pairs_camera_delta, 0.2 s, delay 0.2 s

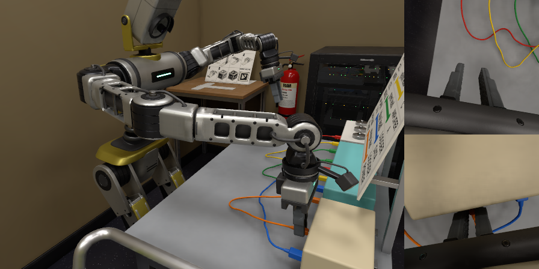R 204 192 576, 11 94 32, -51 33 -79, 11. L 287 -136 1046, 28 94 22, -51 33 -80, 25. Base. Camera 1292, -3 -93 -37

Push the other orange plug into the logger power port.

R: position x=+3 y=+1 z=-2 rotation rx=-0.1 ry=+0.0 rz=-0.1 grip=-11 | L: position x=+0 y=+0 z=+0 | base forward=+0 left=+0 turn_left=+0.0
